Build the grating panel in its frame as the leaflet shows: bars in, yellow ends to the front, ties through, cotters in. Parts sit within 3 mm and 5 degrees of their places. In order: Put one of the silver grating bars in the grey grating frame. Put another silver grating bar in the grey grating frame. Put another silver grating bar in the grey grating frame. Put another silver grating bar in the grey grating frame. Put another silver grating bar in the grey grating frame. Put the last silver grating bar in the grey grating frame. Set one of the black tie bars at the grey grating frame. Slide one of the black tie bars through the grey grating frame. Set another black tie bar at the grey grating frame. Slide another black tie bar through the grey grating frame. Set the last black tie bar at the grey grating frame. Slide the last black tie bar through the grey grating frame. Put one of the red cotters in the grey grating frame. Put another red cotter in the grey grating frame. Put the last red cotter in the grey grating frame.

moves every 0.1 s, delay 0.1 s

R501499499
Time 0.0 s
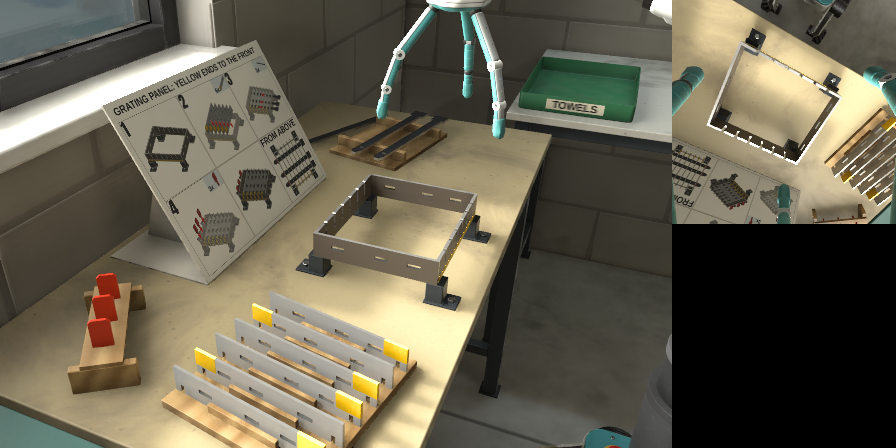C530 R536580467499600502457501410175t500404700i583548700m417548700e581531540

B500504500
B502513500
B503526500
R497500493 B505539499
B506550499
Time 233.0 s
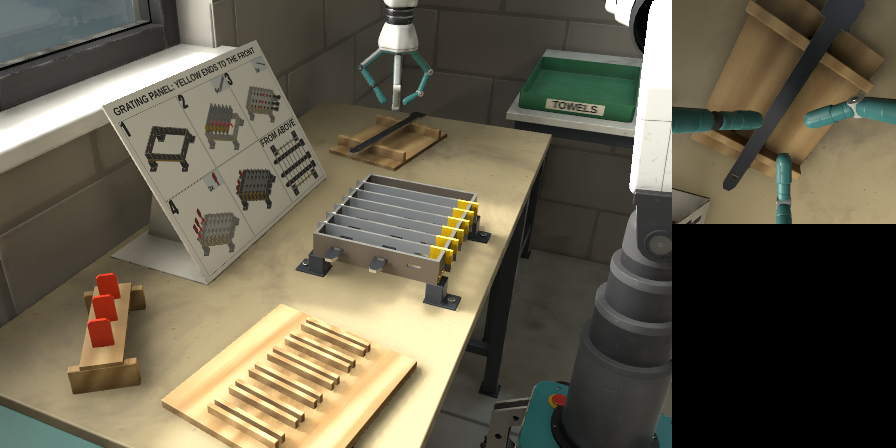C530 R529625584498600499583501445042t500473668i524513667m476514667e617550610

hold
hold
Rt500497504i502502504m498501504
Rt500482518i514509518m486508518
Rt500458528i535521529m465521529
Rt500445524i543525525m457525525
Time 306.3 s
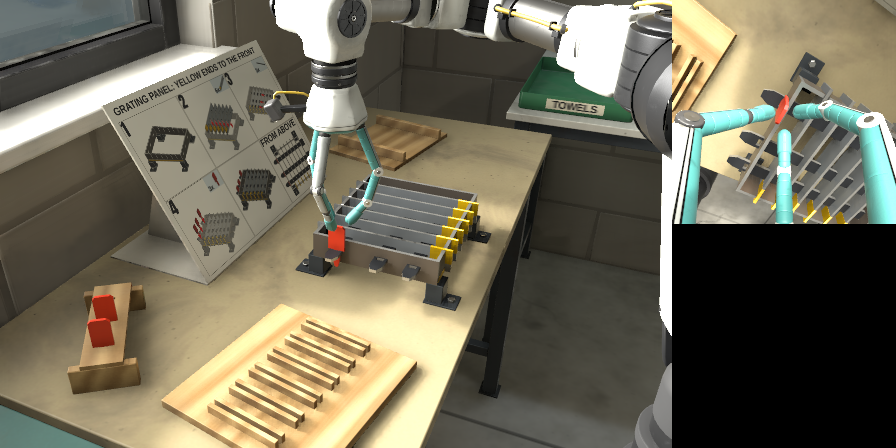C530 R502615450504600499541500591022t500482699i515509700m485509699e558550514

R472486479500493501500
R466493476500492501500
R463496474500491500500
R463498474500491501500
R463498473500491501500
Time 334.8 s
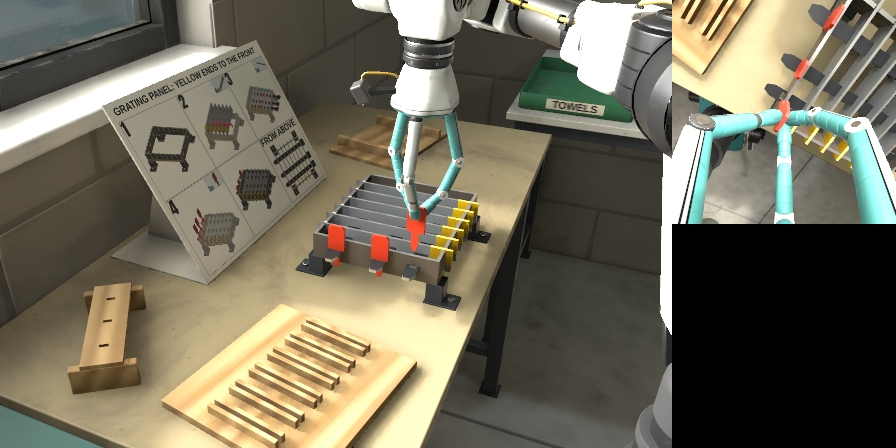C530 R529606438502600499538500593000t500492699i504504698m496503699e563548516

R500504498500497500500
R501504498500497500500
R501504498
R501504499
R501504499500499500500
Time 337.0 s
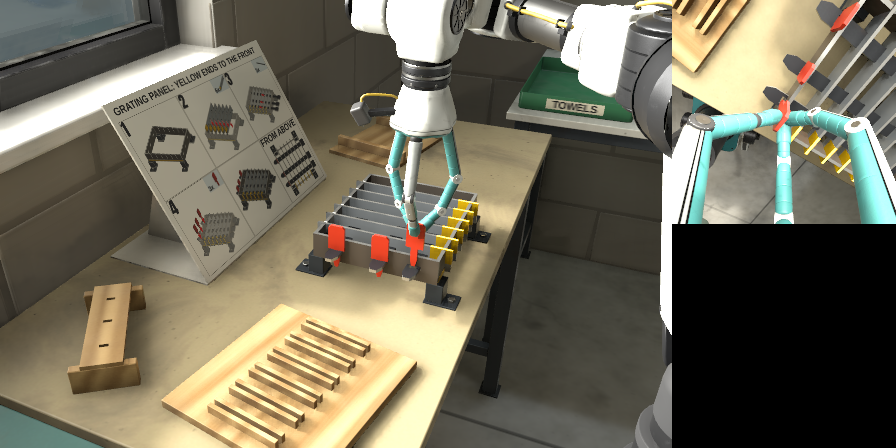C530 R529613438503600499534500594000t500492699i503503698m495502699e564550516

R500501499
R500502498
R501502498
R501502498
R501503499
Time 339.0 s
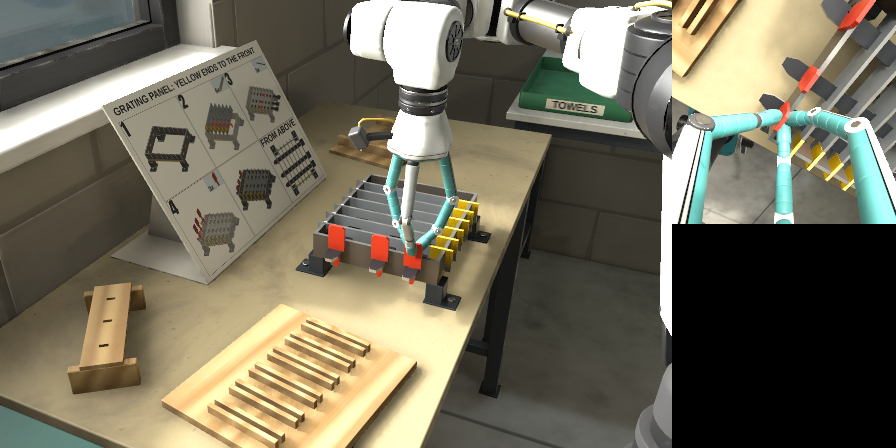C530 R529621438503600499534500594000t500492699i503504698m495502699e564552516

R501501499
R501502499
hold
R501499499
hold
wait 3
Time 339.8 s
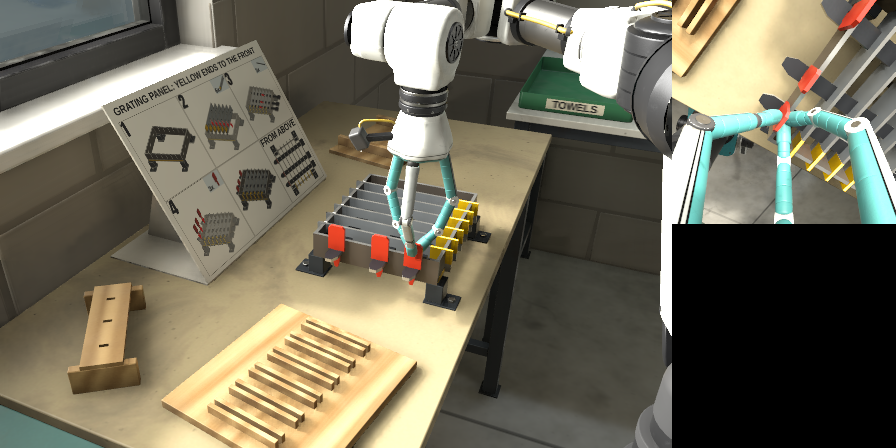C530 R529621438503600499534500594000t500492699i503504698m495502699e565552517

hold
R501499499501499500500
R501499499501497500500
R501499499500496500500
hold
R501499499500498500500
hold
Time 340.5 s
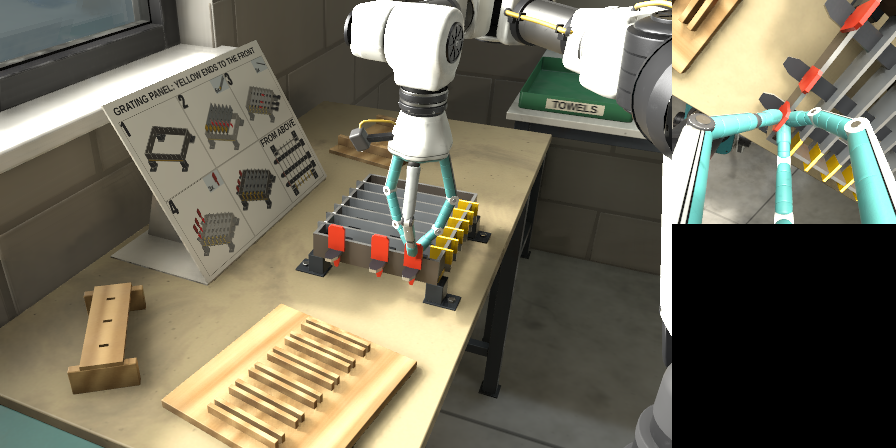C530 R529621439503600500530500595000t500492699i503504698m495502699e565552516

R500499498
hold
hold
Rt500509497i489493495m510492495
Rt500499500i500500501m500500501
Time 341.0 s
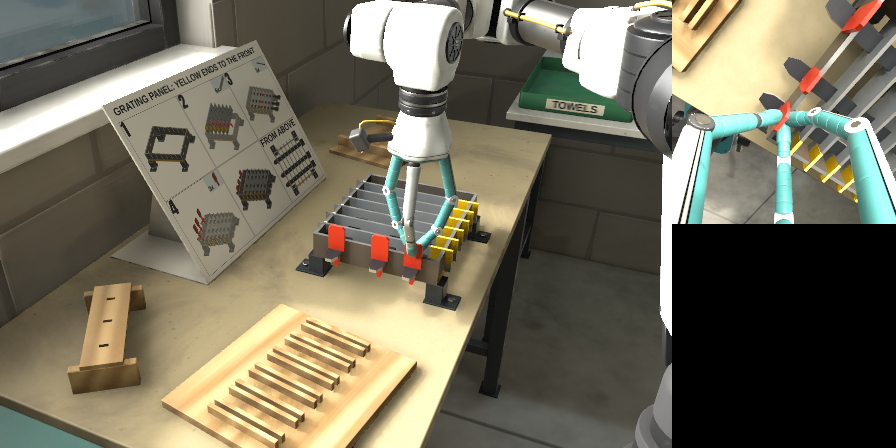C530 R529621439503600500530499596000t500492699i503504698m495502699e564552516

Ri501500500m499500500
Rt500499500i501501500m499501500
Rt500499500i502501499m499501499
Rt500498499m498501499
Rt500492500i509504500m492504500
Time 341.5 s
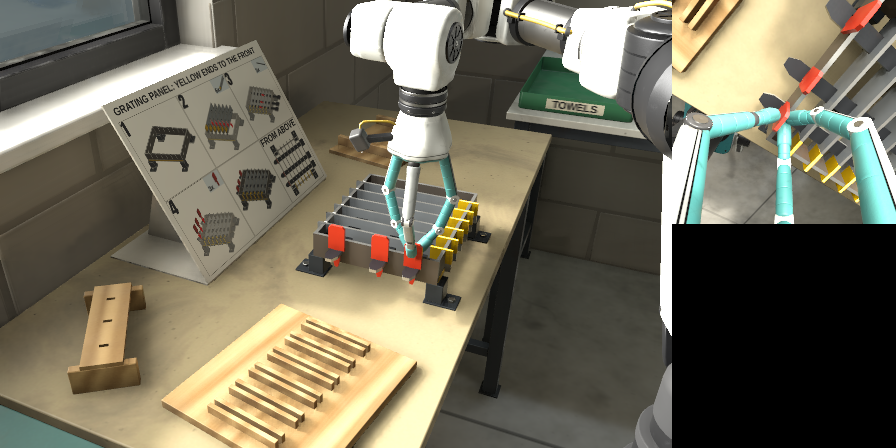C530 R529621439503600500530499596005t500489699i505506699m493504699e564552516

hold
Rt500497501i507502501
Rm498501500
R501497499
R501494498
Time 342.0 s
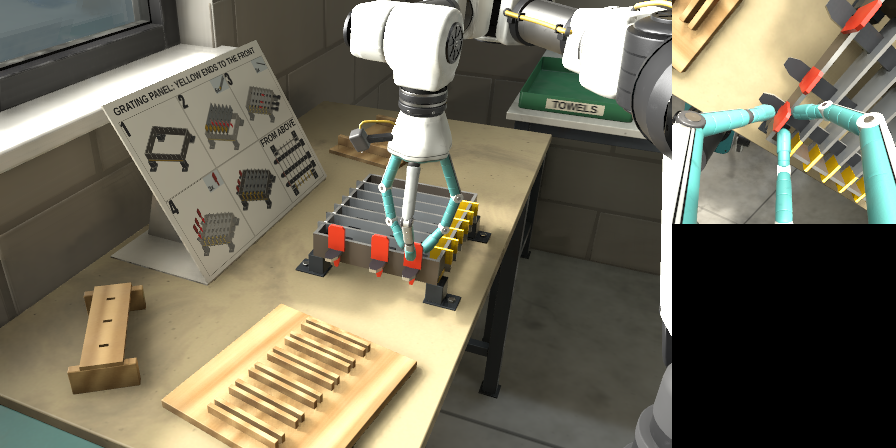C530 R529621439503600500530499596021t500482700i515509699m485508699e564552516

R501489498
R500484498
R500479499t500496500i503502500m497502500
R499476499
R497475499t500496500i504503500m496503500
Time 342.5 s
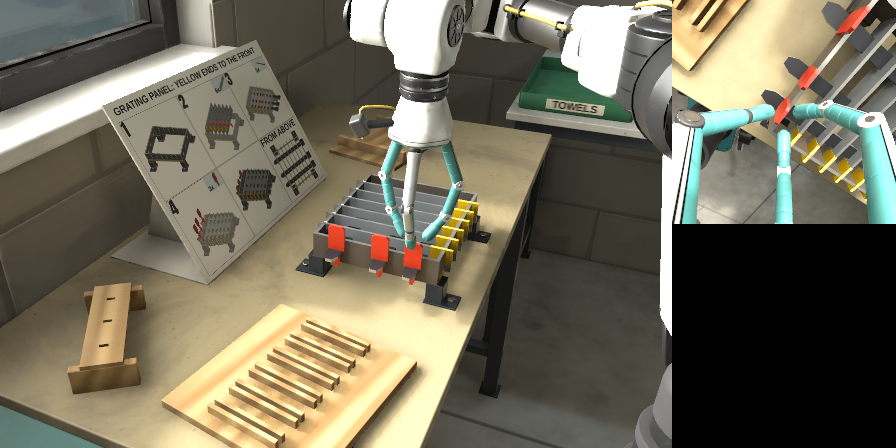C530 R529615439503600500530499596026t500480700i516510699m483509699e564551516

R495475499t500492500i508504500m493504500
R493475499500500500500t500496500i504502500m496502500
R491476499t500493500i507504500m493504500
R488477500500501501500t500497500i503502500m497502500
R484479502t500492500i507504500m493504500
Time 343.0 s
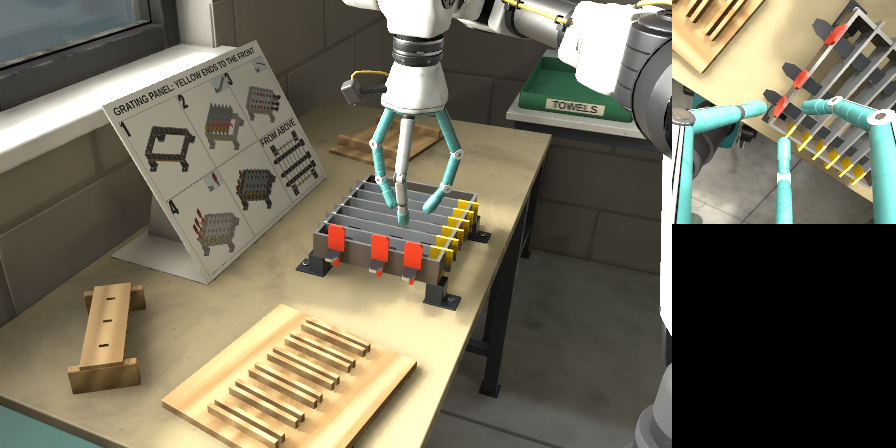C530 R525603439502600500530500595047t500470700i526515699m474515700e560547515

R482481503500502500500t500497500i503502500m497502500
R480484503500502500500t500493500i506504500m493504500
R479486503500503500500t500497500i503502500m497502500e495494498
R479486504t500492500i507504500m493504500
R479485504500503500500t500497500i503502500m497502500
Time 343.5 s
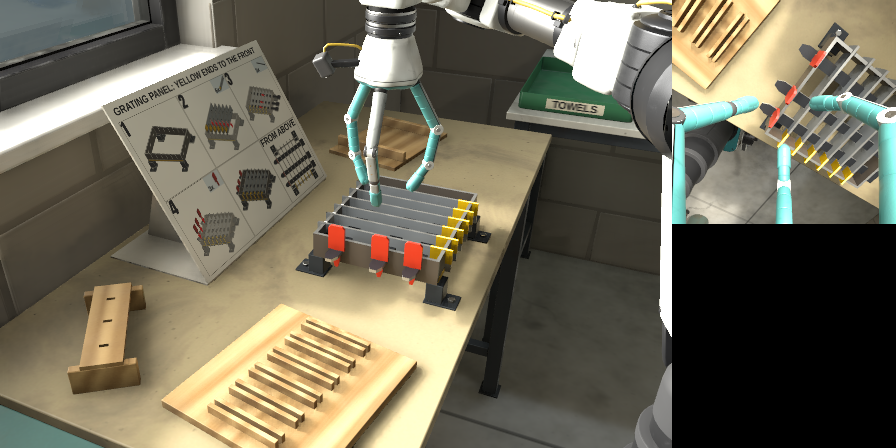C530 R516597440502600499533500594064t500462700i533519700m467519700e556545513

R480485503t500492500i507504500m493504500
R481486502500502501500t500497500i503502500m497502500
R484488502500502501500t500492500i507504500m493504500
R487490501t500497500i503502500m497502500
R490492500t500492500i507504500m493504500
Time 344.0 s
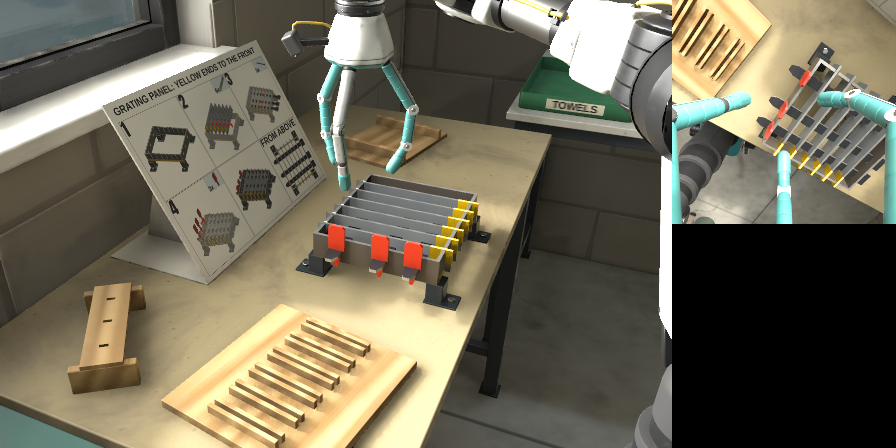C530 R508591442502600498536501593083t500452700i541524700m458524700e552543511

R493494499501501500500t500489500i510505500m491505500
Rt500485500i514507500m487508500
Rt500484500i514508500m486508500
Rt500484500i514509500m485509500
Rt500484500i514509500m485508500
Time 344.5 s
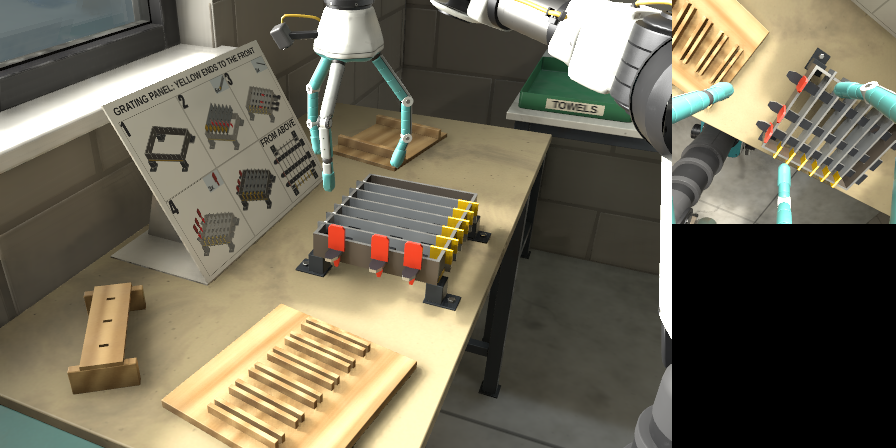C530 R506590442502600499537500593122t500432700i558533700m442534700e551542510

Rt500484500i515508500m485508500
Rt500484500i515508500m486508500
Rt500486500i513507500m487507500
hold
Rm497502500
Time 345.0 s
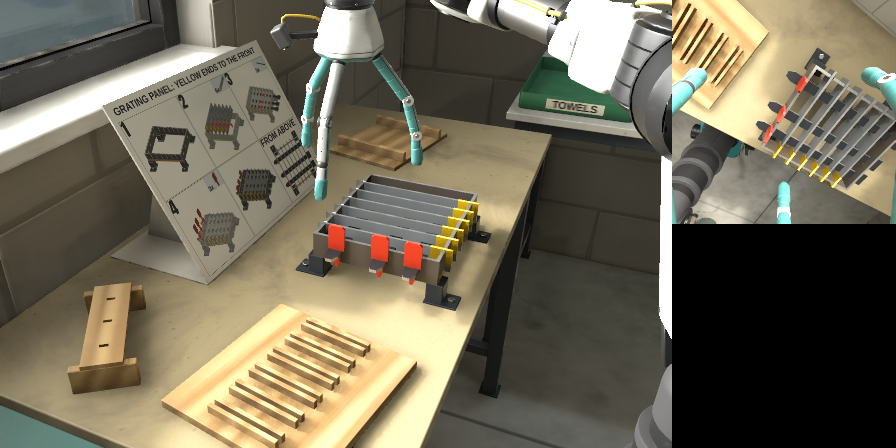C530 R506590442502600499537500593175t500405700i583547700m417547700e551542510

hold
hold
hold
hold
hold
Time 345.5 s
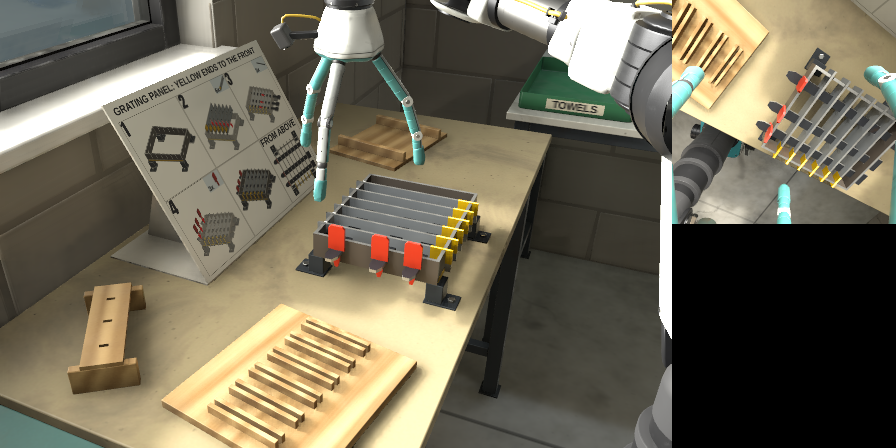C530 R506590442502600499537500593175t500404700i584548700m416548700e551542510

hold
hold
hold
hold
hold
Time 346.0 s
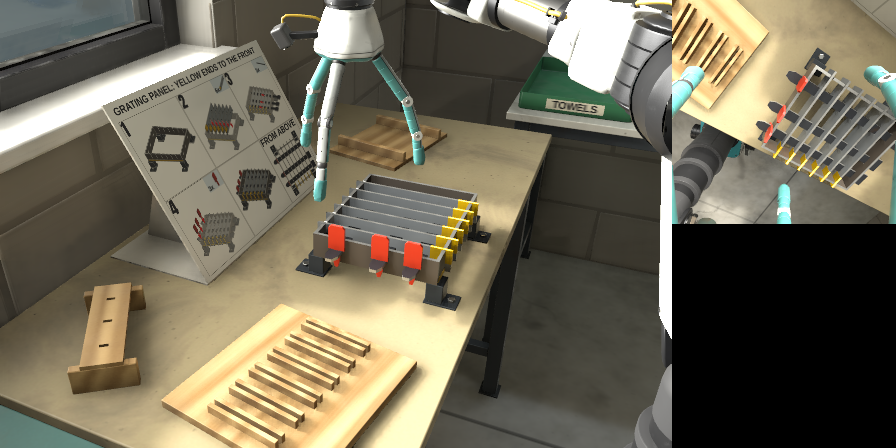C530 R506590442502600499537500593175t500404700i584548700m416548700e551542510

done
